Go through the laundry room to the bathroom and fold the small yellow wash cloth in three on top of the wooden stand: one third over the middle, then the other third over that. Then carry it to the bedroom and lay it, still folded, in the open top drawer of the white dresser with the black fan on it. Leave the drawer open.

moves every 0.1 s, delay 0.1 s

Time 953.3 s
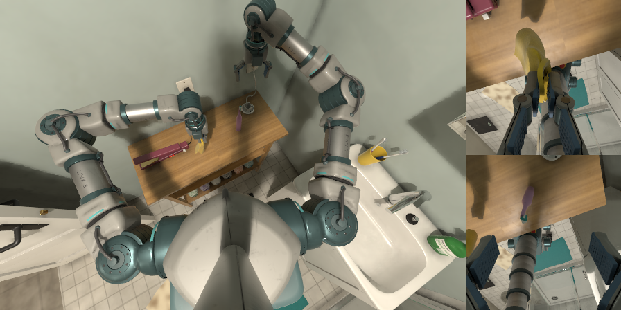C569 R517626378500600500599500514096e577600333 L469659330500600499599500513008e393599304 E492569

hold
hold
hold
hold
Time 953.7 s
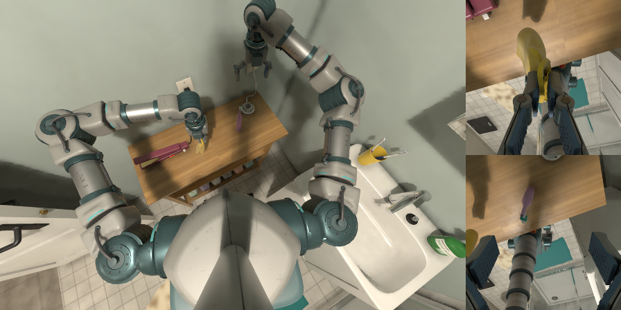C569 R517626378500600500599500514096e578600333 L469659330500600499599500513008e393599304 E492569

hold
hold
hold
hold
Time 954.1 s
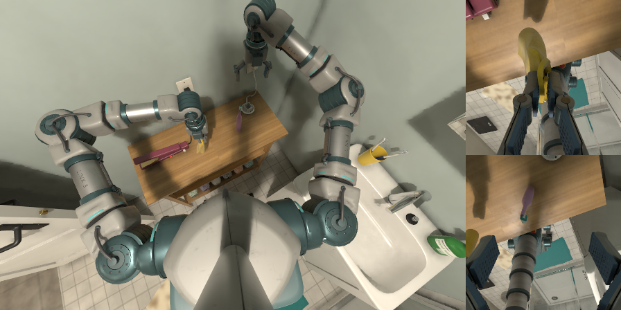C569 R517626378500600500599500514096e578600333 L469659330500600499599500513008e393599304 E492569

hold
hold
hold
E503499
